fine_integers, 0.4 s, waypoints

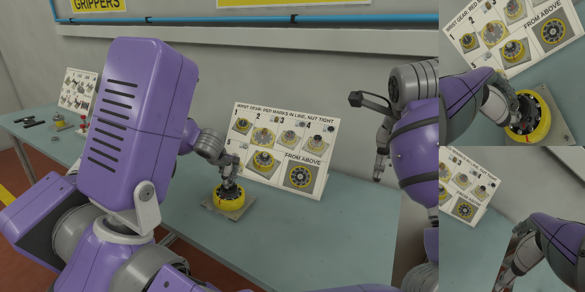R 526 -340 1170, 0 0 -100, 100 0 0, 96, tips 15 -12 123, 21 106 124, 4 106 125, -13 107 122. L 528 61 951, 0 0 -100, -98 -20 0, 23, tips 16 -28 124, 23 -66 125, 6 -66 124, -10 -40 61. Base. Camera -48 -334 1463, 71 53 -47, 59 -81 -2
52615,-33981,117011,-22210,-22213,-10,9600,1498,-1204,12306,2111,10565,12424,395,10633,12532,-1254,10670,12162,52818,6063,95142,24297,-19899,-32,2280,1608,-2779,12392,2329,-6551,12500,561,-6566,12426,-997,-4034,6104,0,0,0

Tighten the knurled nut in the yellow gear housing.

52663,-33963,116993,-22212,-22210,6,9600,1492,-1200,12307,2112,10562,12425,393,10631,12533,-1256,10666,12164,52918,6073,95142,13467,-28377,-5,762,1517,-4196,12000,2218,-5828,12375,556,-6071,12237,-999,-4165,5632,-1,19,-1
